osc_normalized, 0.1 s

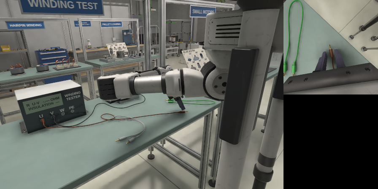R 552 -225 41, -23 -36 -91, -84 54 0, 25. Base. Camera -5 483 442, 75 -57 -34, -62 -78 -5

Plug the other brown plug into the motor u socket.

[0.003, -0.002, -0.041, 0.000, 0.000, 0.000, 0.55, 0.000, 0.000, 0.000]
